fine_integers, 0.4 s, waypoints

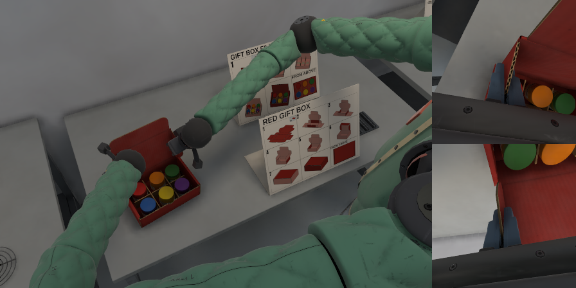R 722 69 153, 52 -12 -85, 23 97 1, 3. L 792 268 153, 52 -12 -85, -23 -97 -1, 3. Base. Camera 227 562 1076, 34 -50 -80, -80 -60 4
72170,6923,15336,3084,25628,-771,251,79191,26786,15311,29434,-3501,8447,250,0,0,0

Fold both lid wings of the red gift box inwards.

72287,7149,15283,4444,25523,-1180,0,79083,26058,15339,30413,202,8650,0,-1,2,3
